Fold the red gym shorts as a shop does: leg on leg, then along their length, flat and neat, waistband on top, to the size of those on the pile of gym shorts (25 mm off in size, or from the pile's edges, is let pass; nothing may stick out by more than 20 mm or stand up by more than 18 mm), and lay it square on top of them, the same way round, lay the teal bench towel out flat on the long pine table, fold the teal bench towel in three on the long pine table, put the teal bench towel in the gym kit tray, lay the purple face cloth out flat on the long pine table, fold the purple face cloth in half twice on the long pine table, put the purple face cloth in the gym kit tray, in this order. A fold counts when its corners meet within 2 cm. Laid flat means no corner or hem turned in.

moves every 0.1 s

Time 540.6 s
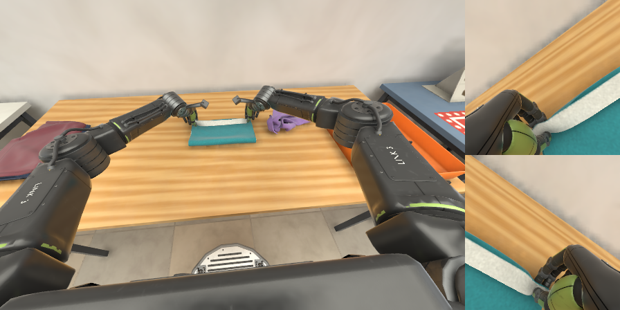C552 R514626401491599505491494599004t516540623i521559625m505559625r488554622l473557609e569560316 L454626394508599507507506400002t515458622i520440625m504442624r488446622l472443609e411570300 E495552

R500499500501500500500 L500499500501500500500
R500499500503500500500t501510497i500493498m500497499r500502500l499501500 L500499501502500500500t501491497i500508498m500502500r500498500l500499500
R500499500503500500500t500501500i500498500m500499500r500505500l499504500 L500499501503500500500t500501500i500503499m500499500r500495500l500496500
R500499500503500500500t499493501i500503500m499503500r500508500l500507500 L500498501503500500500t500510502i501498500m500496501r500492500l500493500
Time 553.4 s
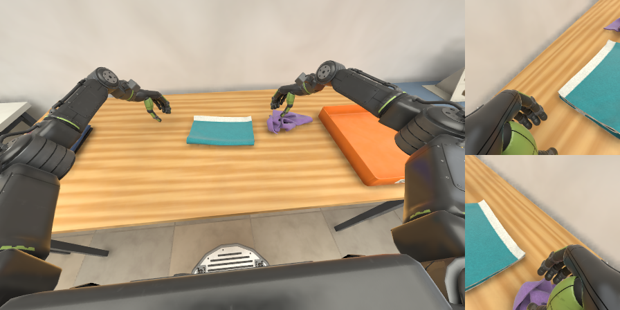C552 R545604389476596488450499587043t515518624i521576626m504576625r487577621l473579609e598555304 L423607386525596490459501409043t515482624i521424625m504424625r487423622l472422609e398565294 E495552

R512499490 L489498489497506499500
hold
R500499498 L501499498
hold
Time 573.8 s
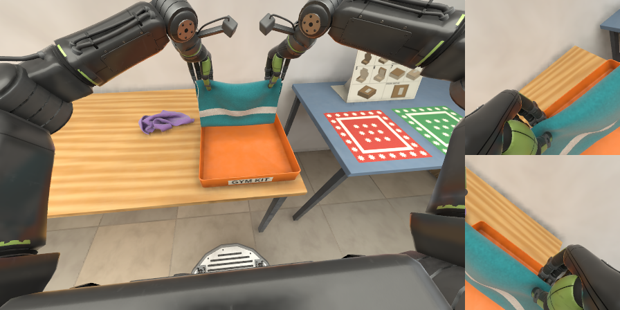C552 R527567376493600499481500598005t518539623i520559625m504559625r487555622l472557609e593525301 L478567372507600500499500400005t517459622i521439625m504440625r487444622l472443609e413536302 E495552

hold
hold
hold
hold
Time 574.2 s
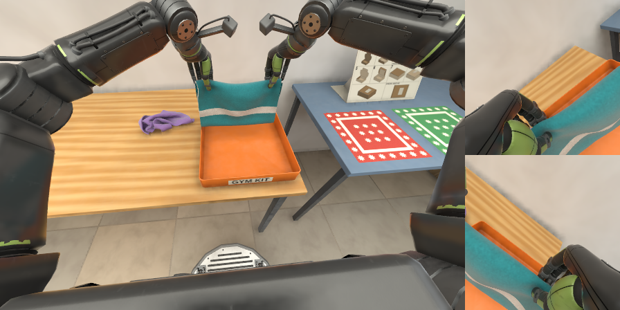C552 R527567376493600499481500598005t518539623i520559625m504559625r487555622l472557609e593525301 L478567372507600500499500400005t517459622i521439625m504440625r487444622l472443609e414536302 E495552

hold
hold
hold
hold
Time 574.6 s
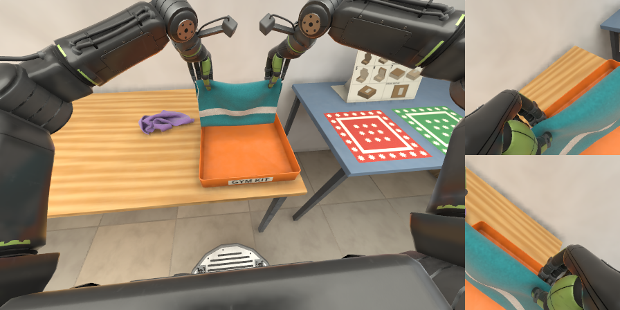C552 R527567376493600499481500598005t518539623i520559625m504559625r487555622l472557609e593525301 L478567372507600500499500400005t517459622i521439625m504440625r487444622l472443609e414536302 E495552

hold
hold
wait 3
R502503501 L502503501
R505508503 L505508502499500500500
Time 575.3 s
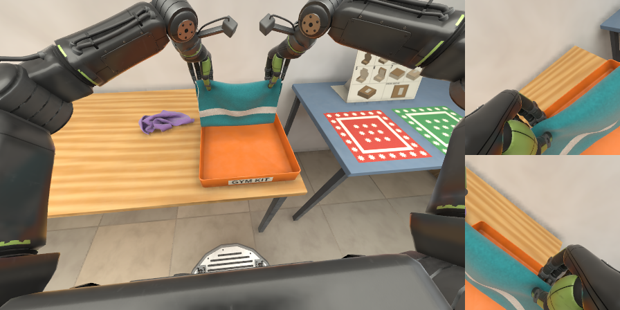C552 R528568377493600499481500598005t518539623i520559625m504559625r487555622l472557609e594526301 L479568372507600500499500400005t517459622i521439625m504440625r487444622l472443609e414537302 E495552

R507511504499500500500 L507511503
R507512504 L507511503
R506512503499500500500 L507513503499500500500
R505513502499500499500 L505514502
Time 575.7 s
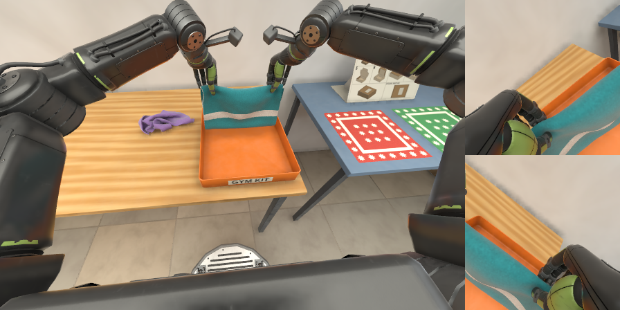C552 R531573379493600497481502598005t518539623i520559625m504559625r487555622l472557609e594529301 L482573374507600498499498400005t517459622i521439625m504440625r487444622l472443609e417539304 E495552

R503514501499500499500 L504515501499499500500
R502516500499500499500i500489497 L502516500499499500500
R501518499498500500500 L501518499498500500500
R500519498497500500500t499515494 L500518498497500500500
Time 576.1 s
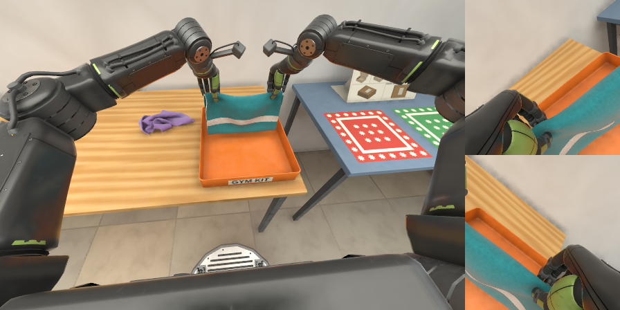C552 R532581379494600495481504598005t518539623i520559625m504559625r487555622l472557609e595532302 L483581375507600496500496400005t517459622i521439625m504440625r487444622l472443609e419543305 E495552

R499519496497500499500r500499500l500499500e498506503 L499519496497500500500
R499519494497500499500i500489496m500495498e498505503 L499520494497500500500
R499518491496500499500e499505502 L499518491497500500500
R500517489496500499500e500504501 L500516489496500500500
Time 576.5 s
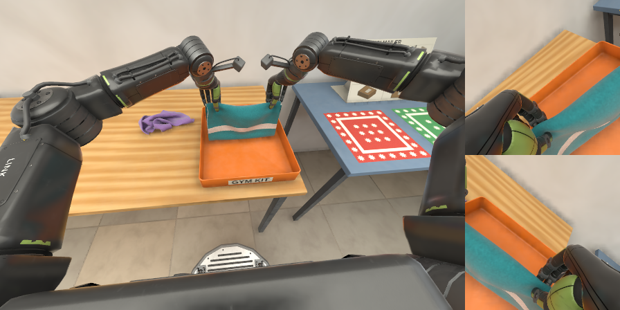C552 R532590377495599489481509598005t518539623i521558625m504558625r487554622l472556609e595534303 L484590372507599491500491400005t517460622i521439625m504440625r487444622l472443609e418547305 E495552

R500515485495500499500r501499500 L500515485495500500500
R501513482494500499500 L501514482494500500500
R501514481494500499500 L501514481493500500500e499504500
R500515482494500499500t499516494 L501515482493500500500e498504499
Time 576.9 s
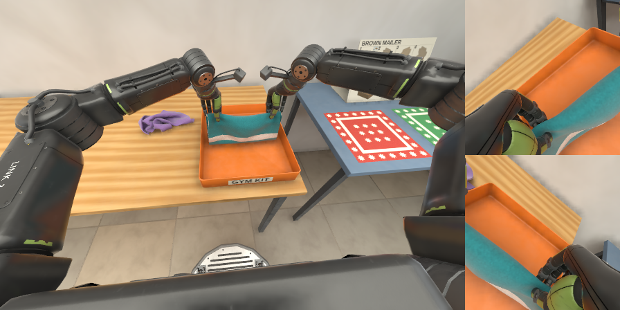C552 R533596370496598482482517597005t518539623i521558625m504558624r488554622l472556609e596536302 L484596366507598482500482402005t517460622i521440625m504440625r487444622l472443609e417550305 E495552

R500516482493500498500 L501516482493500500500
R500516482492500498500 L501516482493500500500
R500514483493500499500l500499500 L501514483493500500500r501501500
R501514483493500499500 L501515483493500500500
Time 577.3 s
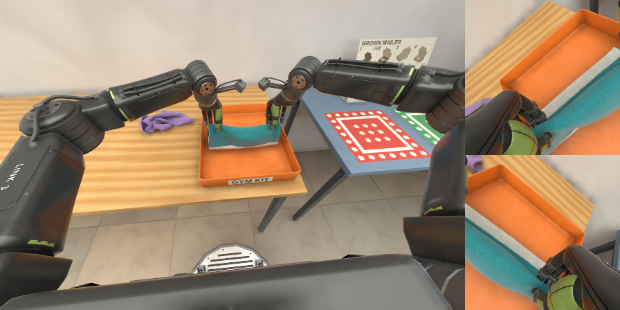C552 R533603363498596472482528594005t518539623i521558625m504558624r488554622l472555609e597538302 L485603358507596472500472404005t517460622i521440625m504440624r487444622l472443609e416553304 E495552

R501514482493500499500 L501515483493500500500t501487495m500505499
R501514482494500499500 L500515482493500500500r500501500
R501514483494500498500 L501513483494500500500
R500514483494500498500 L501513483494500500500i500511497m500505498l500501500
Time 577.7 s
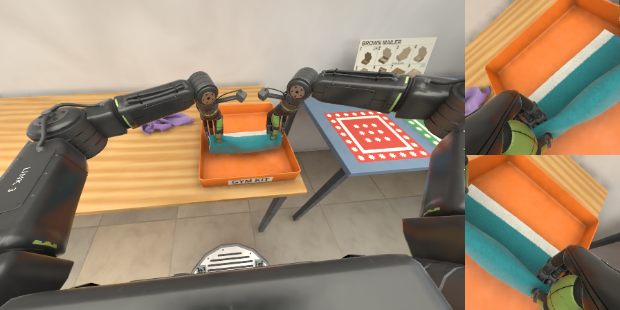C552 R534610355500593463483537591005t518538623i521558625m504558624r488554622l472555609e598540302 L485610351507593463500463407005t517460623i521440625m504441625r488445622l472443609e416557304 E495552

R500513483494500499500 L501513483494500500500
R500513483494500499500e499502501 L500513483494500499500t501486495r500501500
R500512483494500499500 L501513483494500499500t500485494m500505498
R500511484495500499500 L501512483494500500500i499511496
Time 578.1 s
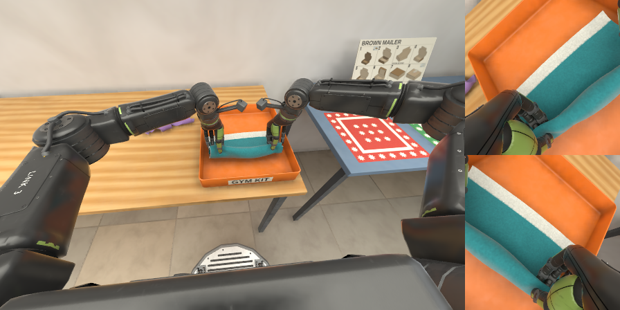C552 R535616348502589455484545588005t518538624i521558625m504558624r488554622l472555609e598542302 L486616343507589455500455411005t517461623i522441625m504441625r488445622l472444609e415560304 E495552

R501511484495500499500 L501511484495500500500r500501500l500501500
R501510484495500499500 L501510484495501500500e499503499
R500509485495500499500 L501508485495500500500
R500507485495500499500 L501507486496500500500
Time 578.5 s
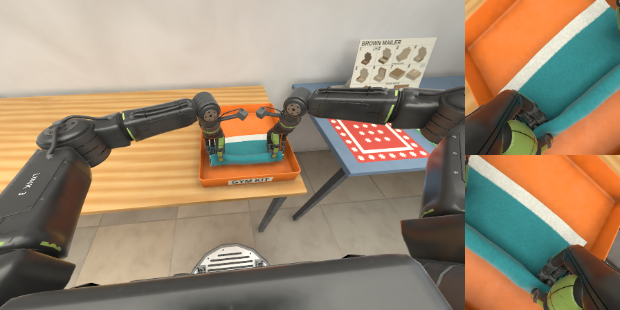C552 R535621341503586448484552584005t518538624i521558625m504558624r488554622l472555609e599544302 L487621337507585448500448415005t517461623i521441625m504441625r487446622l472445609e415563303 E495552

R500506485496500499500 L501507486496500500500
R501506486497500500500 L500506486497500500500
R501505487497500500500t499517493r500499500 L500504487497500500500
R500503488497500499500 L500503488497500500500
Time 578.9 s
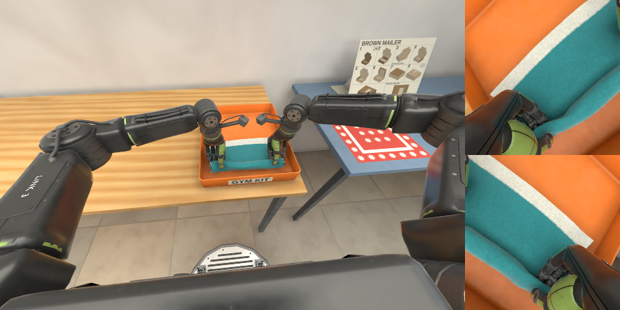C552 R536624336503583444485556581005t518538624i521558625m504557624r488554622l472555609e600545301 L487623331507583444500444417005t517461623i521442625m504442625r487446622l472445609e414565303 E495552

R500501492 L500502492
Lt501484494
hold
hold
R499498498t499514495i500492497m501497499 L499498498t500486495i499509497
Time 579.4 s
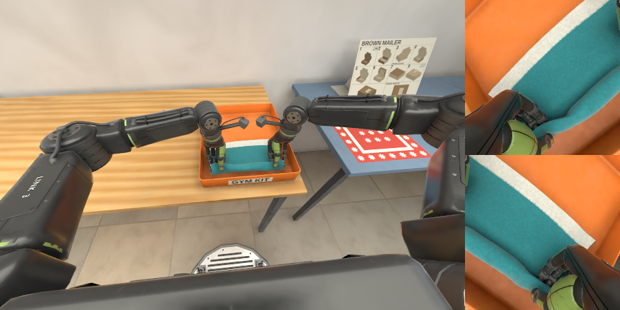C552 R536624334504582443485557581005t518538624i521558625m504557624r488553622l472555609e600545301 L487624329507582443500443418005t517462623i521442625m504442624r487446622l472445609e414565303 E495552

R499497497t499512496i500492498 L499497497t500488495i499508497m500504499
R500496496t498508497i500495499m500499500r500502500l500502500 L499496496t500492497i499506498m500502499r500499500l500498500
R500495497t497499500i500501500m500503501r499507500l500506500 L499496497t499501500i500499500m500498501r500494500l500493500
R499495497t497494500i500506500m500506501r500510500l500509500 L499495497t499507501i500495500m500495501r500493499l501492500
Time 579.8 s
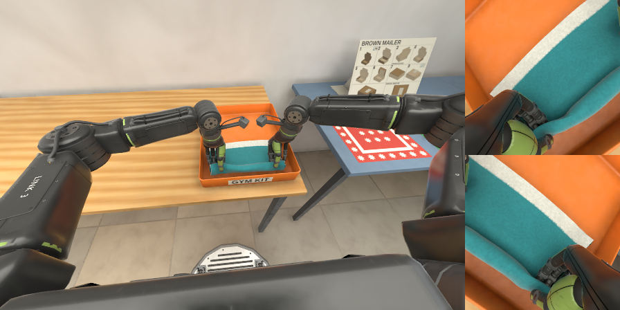C552 R536623333504582443485557581009t517535624i521559625m504559625r487557622l472558609e601545301 L487623329507582443500442418008t516463624i521440625m504440625r487443622l472441609e414565303 E495552

R499495497t497493500i500506500m500506500r500508499 L499495497t499509501i501494500m500494501r500490499l500491500
R500495497t498490500i500509500m500508500r500508500l500508500 L499495498t499511501i500492500m501492500r500491500l500491500
R500495498t499493500i500506500m500505500r500506500l500507500 L499495498i500495500
R500496498t500494500i500506500m500506500r500507500l500508500 L499495498t500506500i500495500m500494500r500494500l500493500
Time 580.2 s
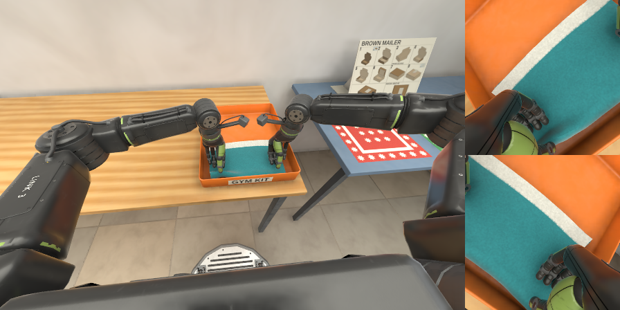C552 R536621332504582443485557581027t515526624i521568625m504567625r488567622l472568609e601544300 L487621328507582443500442418027t515474625i521432625m504432625r487433622l472431609e413564303 E495552

R499495497m500503500 L499495497m500497500
R499495497 L499496497
R499495497 L499496497
R499495497 L500495497
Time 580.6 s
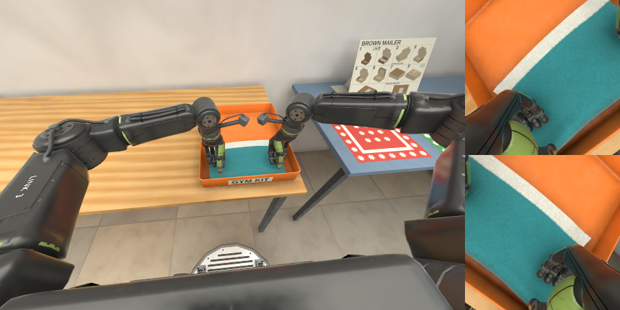C552 R536620332504582443485557581031t515524624i521570625m504570625r488570622l472572609e602544300 L487620327507582443500442418031t515476624i521430625m504430625r487429621l472427609e413564302 E495552

R499494497 L500494497
R500493496 L500493496
R500492495 L500493495
R499491494 L500491494
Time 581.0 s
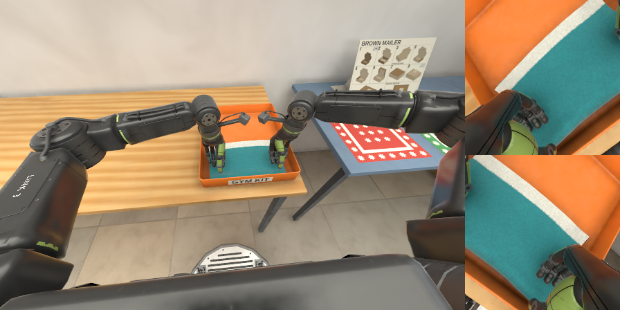C552 R537617330504582443485557581031t515524624i521570625m504570625r488570622l472572609e603543299 L487617326507582443500442418031t515476624i521430625m504430625r487429621l472427609e412562302 E495552

R499490495e501493498 L499490495501500500500
R499487497503500501500 L499487497504500500500
R499485498506499501500 L499485499506500500500
R499483500508499501500 L499483500507500500500
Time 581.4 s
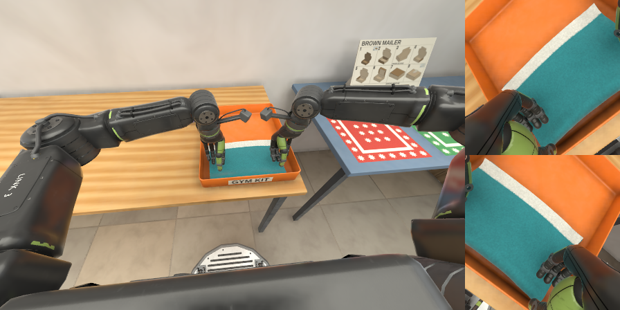C552 R537612329503585447484552584031t515524624i521570625m504570625r488570622l472572609e605540297 L487612325507585448500448415031t515476624i521430625m504430625r487429621l472427609e411560302 E495552

R499481502508500502500 L499481502508500500500
R499478504508500502500 L499478504508500500500
R500479505507500501500 L499478505507500500500e498485500
R500486503 L499486504505500500500
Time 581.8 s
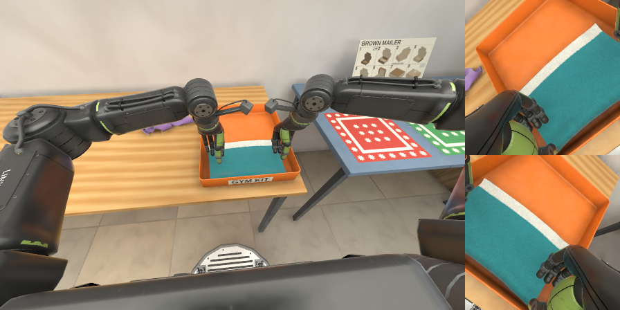C552 R537604332501590457483542589031t515524624i521570625m504570625r488570622l472572609e607537293 L487603328506590458500457410031t515476624i521430625m504430625r487429621l472427609e410554302 E495552

R499494500 L499495501
R499498500500500500500 L499499499
R499499500
R499499499
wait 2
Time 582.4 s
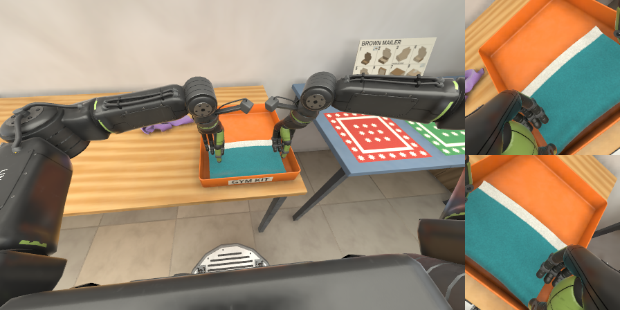C552 R537603332501590457483542589031t515524624i521570625m504570625r488570622l472572609e608537293 L487603328506591458500458409031t515476624i521430625m504430625r487429621l472427609e410553302 E495552

R498499499
hold
hold
hold
R508495506503498502500t500499500i500501500m500501500r500501500l500502500 L488495505503502498500t500501500i500499500m500499500r500499500l500499500
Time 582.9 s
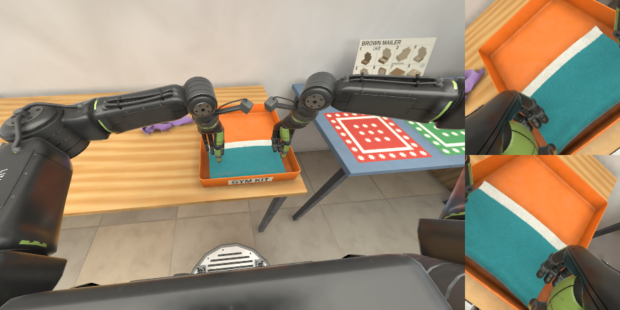C552 R536603332501590457483542589031t515524624i521570625m504570625r488570622l472572609e607537293 L487603328506591458500458409031t515476624i521430625m504430625r487429621l472427609e410553302 E495552

R517491514506495504500t500497500i500502500m500503500r500502500l500503500 L477491512506505496500t500503500i500497500m500497500r500497500l500498500
R522489519508494505500 L469489516508507496500
R525490522508493506500t500497500i500502500m500503500r500503500l500502500 L465491517509508495500t500503500i500497500m500497500l500497500
R529493526508492507500r500502500e514507483 L460494521509509494500r500499500
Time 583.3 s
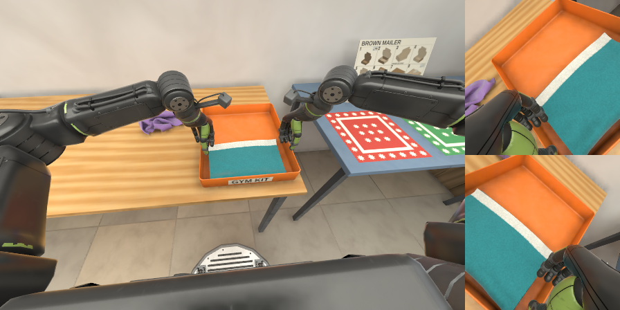C552 R545600341498594466473532591036t515521624i521572625m504573625r488573622l472575609e614540287 L476600335509594467489468406037t515479624i521427625m504427625r487427621l472425609e398554296 E495552

R531496528508492507500t500498500i500502500r500502500l500502500e512507485 L458497523509510494500r500499500
R532498529508492508500 L458498524508510494500t500501500
R532499529507492508500m500501500r500501500 L458499523507510494500t500501500i500499500m500499500r500499500l500499500
R531499527507492507500 L459499523507510494500r500499500
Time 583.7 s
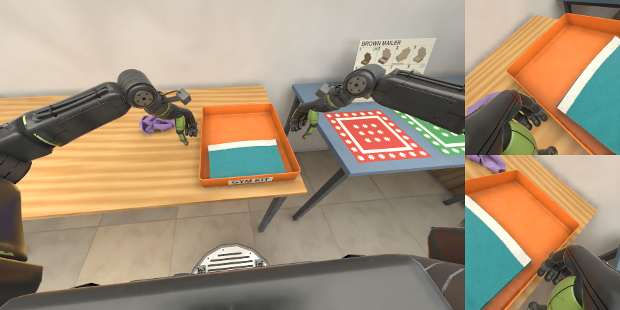C552 R558599354490596475459519589040t515520624i521574625m504574625r488575622l472577609e618544282 L458599346513596477472481406039t515480624i521426625m504426625r487426621l472424609e385557285 E495552

R529498525506493506500t500499500i500501500m500501500r500501500l501501500 L462500521507510494500t500501500i500499500r500499500
R525498522506494505500 L467500518506509495500r500499500
R520498519505495505500 L473499515505507496500
R512499511503497503500 L484499509503504497500
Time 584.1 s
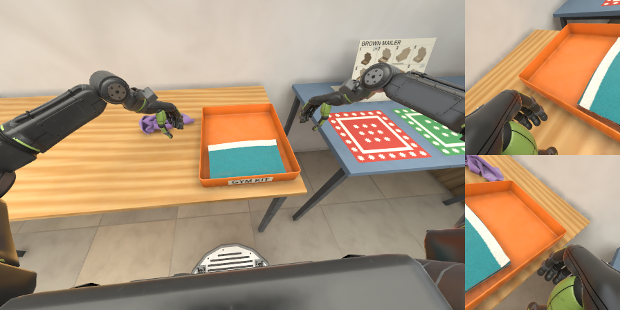C552 R569599365483597481449508586041t515519624i521575625m504575625r488575622l473578609e618547282 L444599355518597483459492409041t515481624i521425625m504425625r487425621l472423609e381560279 E495552

hold
hold
hold
hold
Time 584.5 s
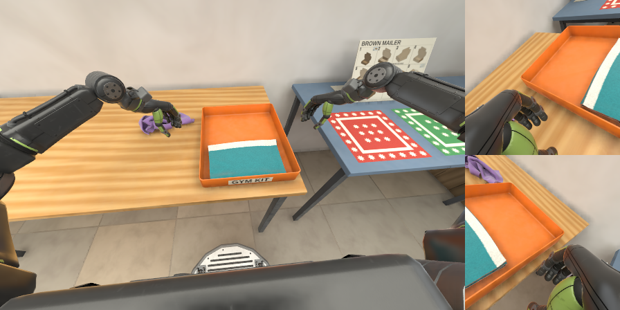C552 R570599366483597482448507585041t515519624i521575625m504575625r488575622l473578609e618548283 L443599356519597484458493410041t515481624i521425625m504425625r487425621l472423609e380561279 E495552

L499499499 B502506500
B505516499
B509528499
B512538499
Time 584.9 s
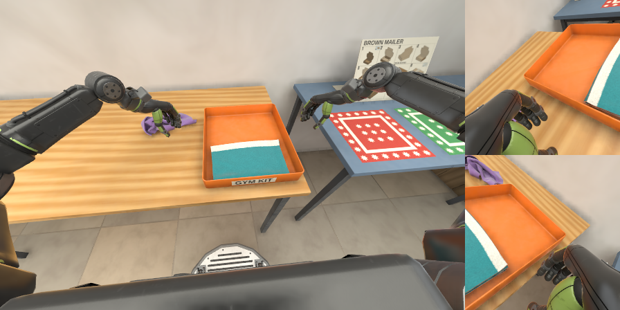C552 R569600366482597482448506585041t515519624i521575625m504575625r488575622l473578609e615548283 L442599356519597484458493410041t515481624i521425625m504425625r487425621l472423609e378561279 E495552

B515548499
B517555498
B518560498
B519562498
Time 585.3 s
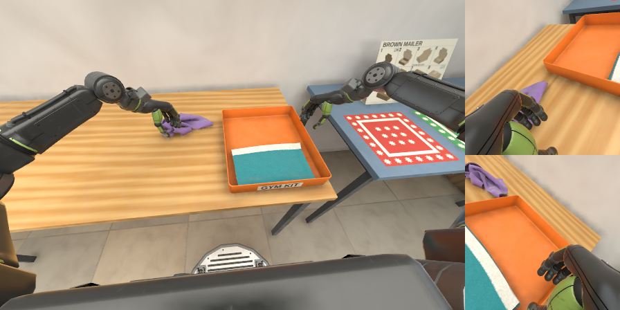C552 R570599366483597482448507585041t515519624i521575625m504575625r488575622l473578609e617547283 L442600356519597484458493409041t515481624i521425625m504425625r487425621l472423609e380561279 E495552

B519563498
B519561498
B518558498
B516552499
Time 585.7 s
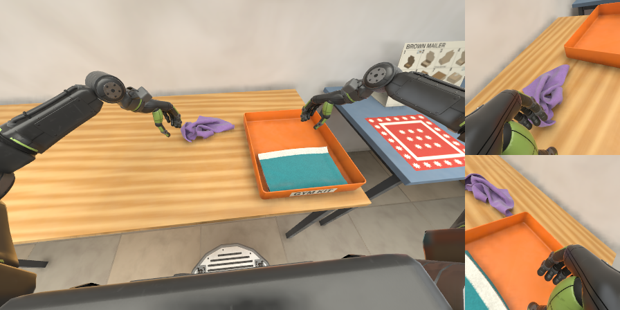C552 R570599366483597482448507585041t515519624i521575625m504575625r488575622l473578609e618548282 L443600356520597484458493409041t515481624i521425625m504425625r487425621l472423609e381561279 E495552

B514544499
B511534499
B507524499
B504512499
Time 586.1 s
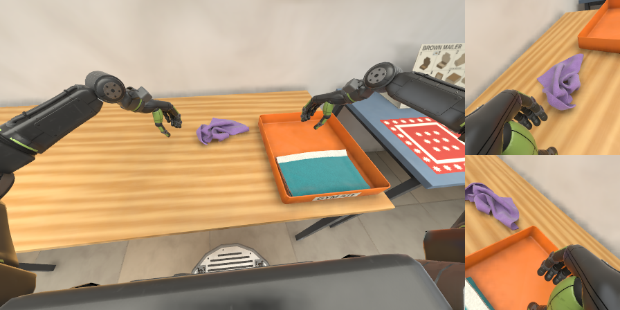C552 R571599365483597482448507585041t515519624i521575625m504575625r488575622l473578609e619548282 L444600355520597484458493409041t515481624i521425625m504425625r487425621l472423609e382561278 E495552

hold
hold
hold
hold
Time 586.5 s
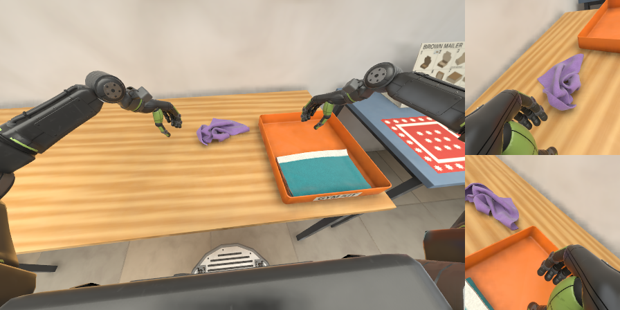C552 R570599365483597482448506585041t515519624i521575625m504575625r488575622l473578609e617548282 L443599356519597484458493410041t515481624i521425625m504425625r487425621l472423609e380561279 E495552

hold
hold
hold
hold
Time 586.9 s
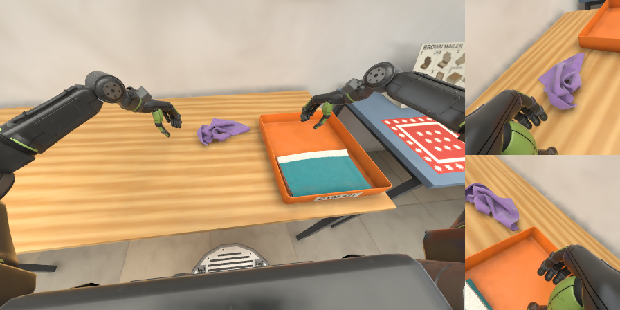C552 R570599366483597482448507585041t515519624i521575625m504575625r488575622l473578609e618548282 L443599356519597484458493409041t515481624i521425625m504425625r487425621l472423609e380561279 E495552

L506499509502499500500
L512499521503497501500t500499500r500501500l500501500
L517500528504497501500i500501500m500501500
L519501531504496501500i500499500r500502500l501502500
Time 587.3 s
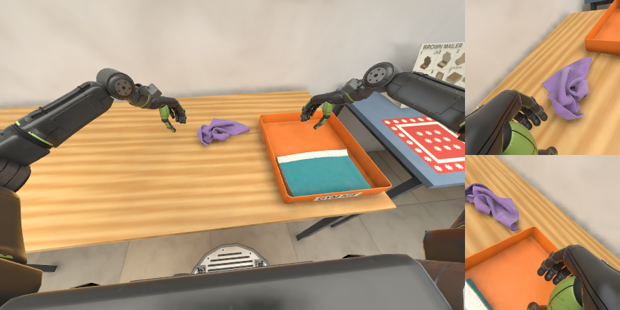C552 R570599366483597482448507585041t515519624i521575625m504575625r488575622l473578609e618548283 L447600364519597488461496408040t515480624i521425625m504425625r487425621l472423609e385561285 E495552

L521502532505496502500t501495500i500502500m500502500
L523502533506495502500t500498500i500503500m500503500r500502500l500502500
L524502533507495502500t500494499m500502499r500502500
L525504534506495502500t500499500i500503500m500502500r500502500l500502500
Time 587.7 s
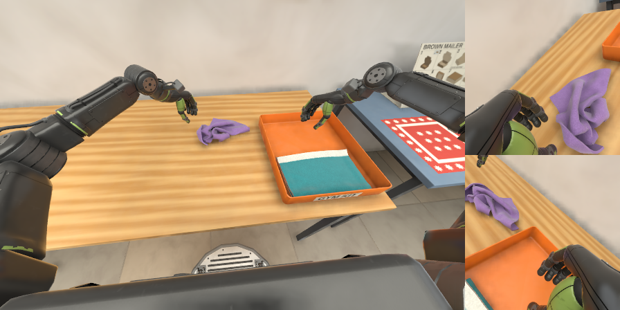C552 R570599365483597482448507585041t515519624i521575625m504575625r488575622l473578609e618548282 L457601378517598496467502406034t515477624i521428625m504428625r487427621l472426609e397562294 E495552

L528509534505495502500t500496500i500501500m500501500
L530514534503496503500t500502500i500499500m500499500r500502500l500502500e547500523
L530520531502496504500t500497500i500502500m500501500l500501500e551500521
L527524527502496504500t500501500i500499500m499500500l500501500
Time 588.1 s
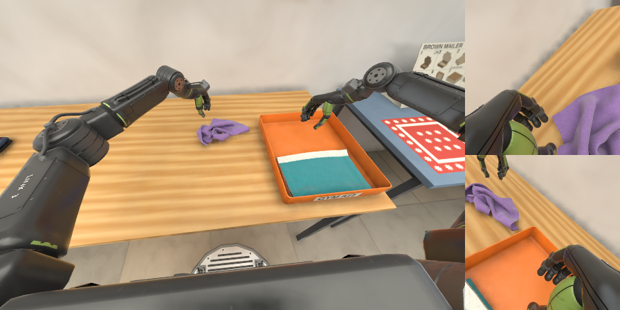C552 R570599365483597482448507585041t515519624i521575625m504575625r488575622l473578609e618548282 L470607393513599501473504404032t515476624i521429625m504428625r487429621l472427609e416562304 E495552

L519528519502497503500t500496500i500502500m500502500
L511528513501498502500t500492498i500504499m500502499
L504528508501498501500t500501500i500502500m500501500
L502526504
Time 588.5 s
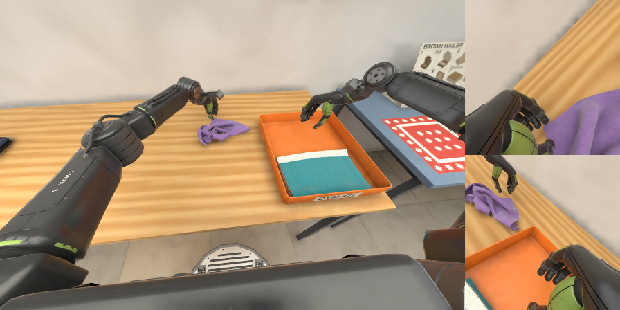C552 R570599365483597482448507585041t515519624i521575625m504575625r488575622l473578609e617547282 L476619400510600502476505403024t515470623i521432625m504430625r487430621l472428609e432566307 E495552

L500516500t500506501
L500505499
hold
hold
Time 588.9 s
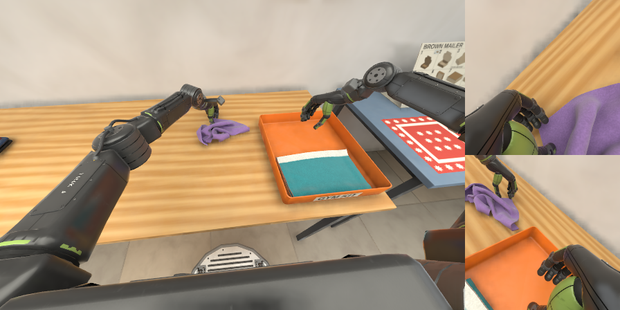C552 R570599365483597482448507585041t515519624i521575625m504575625r488575622l473578609e617547282 L476624401510600503476505403030t515475624i521431625m504430625r487430621l472428609e434569307 E495552

L499501499
L499505500
L500507500
L500508500
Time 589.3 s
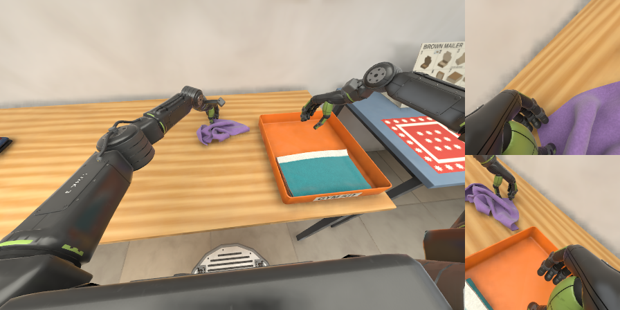C552 R570599365483597482448507585041t515519624i521575625m504575625r488575622l473578609e617548282 L476626402509600503476505403030t515476624i521431625m504430625r487430621l472428609e436570307 E495552

L500507500
L500506499
L499504499
hold
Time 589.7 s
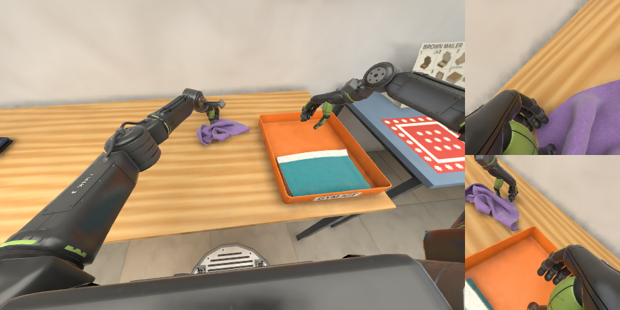C552 R570599366483597482448506585041t515519624i521575625m504575625r488575622l473578609e617548283 L476628403510599503476505403031t515476624i521431625m504430625r487430621l472428609e440570307 E495552

L499504498
hold
hold
Lr500503500l500503500
Lt501493499i500503500m500501500r500506500l500506500
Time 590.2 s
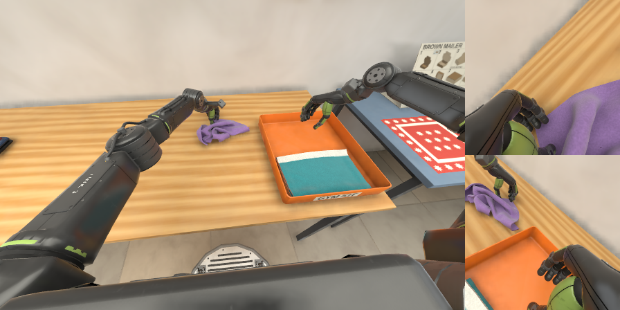C552 R570599366483597482448507585041t515519624i521575625m504575625r488575622l473578609e617548283 L476628403510599503476505403031t515477624i521431625m504430625r487430621l472428609e440570307 E495552

Lt501487498i500506499m500503500
Lt502482496i500508498m500504499
Lt501484496i500508498m500505499r500502500l500502500
L498503498i500506498m500505499r500503500l500503500
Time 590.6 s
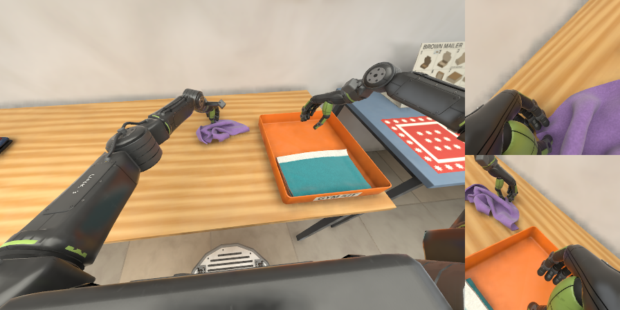C552 R570599366483597482448507585041t515519624i521575625m504575625r488575622l473578609e617548282 L476628403510599503476506403010t516461621i521438624m504434624r487436621l472434609e440570307 E495552

Lt500497500i500503500m500503500
Lt499502501r500503500l500503500
Lt499503502m500501501
Lm500502501r500502500l500503500
L498503497t500501501r500502500
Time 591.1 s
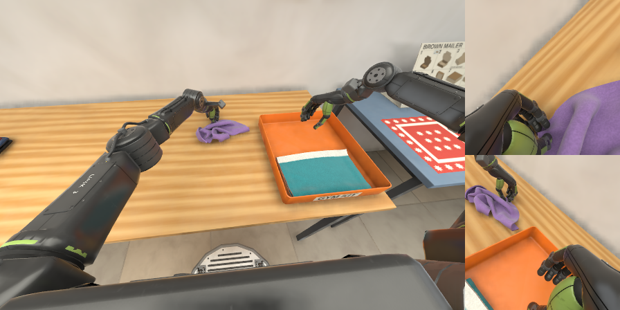C552 R570599365483597482448507585041t515519624i521575625m504575625r488575622l473578609e617548282 L476628403510599504476506403008t516461622i521440624m504437624r487440621l472438609e440570307 E495552

Lt500498500i500503500m500503500r500502500l500502500
Lt500499500i500502500r500502500l500502500
Lt500498500i500503500r500502500
Lt500496499i499504499m500503500r500502500l500502500
Lt500494498i499505499m500504500
Lt501490496i499507498m500505499r500501500
Lt501489496i500508498m500505499r500501500l500501500
Lt501488495i500508497m501505498r500501500
Li500509497r500501500
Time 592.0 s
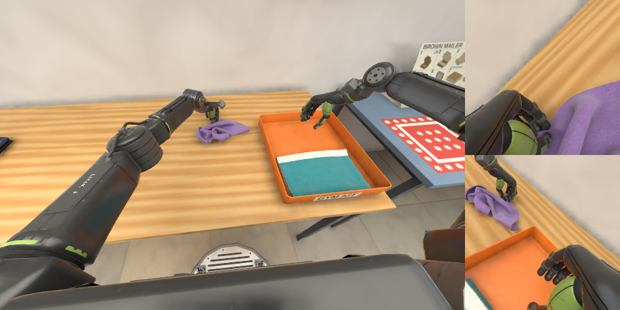C552 R570599366483597482448507585041t515519624i521575625m504575625r488575622l473578609e617548283 L476628403510599504476506403004t516459622i521442625m504439624r487444621l472442609e441570307 E495552

Lt501488495m501505498r500501500l501501500
Lm500505499
hold
hold
Lm500506498
Lt501488496r500501500
hold
hold
Lt501487495i499510497l500501500
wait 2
L498495496m500506498r500501500
